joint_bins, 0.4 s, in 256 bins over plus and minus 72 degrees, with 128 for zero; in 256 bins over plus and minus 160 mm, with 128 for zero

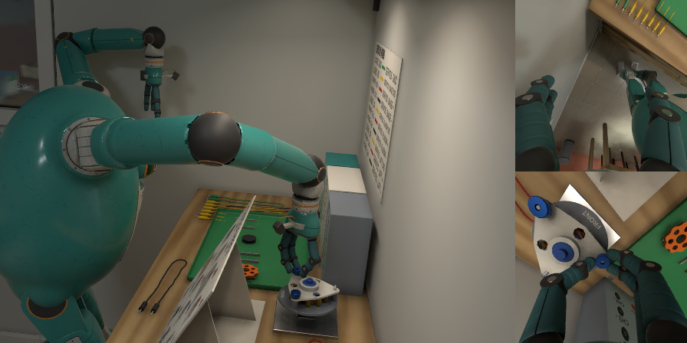R joints 105 86 -107 102 -77 67 101, 451 -383 100, 0 0 -100, -36 93 0, 14, tips 0 -16 146, 12 16 147, -12 14 147. L joints 89 123 -51 132 -55 97 -53, 253 375 299, 0 0 -100, 0 -100 0, 126, tips 0 75 145, 12 -74 147, -12 -74 147. Torso joints 468. Base. Camera -59 -1386 691, 35 88 -31, 94 -34 7

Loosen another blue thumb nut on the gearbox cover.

125 128 132 128 127 129 42 0 128 134 126 128 124 126 128 124 127 128 128 128 128 128 128 128 255 128 128 128 128 128 128 128 128 128 128 128 128 128
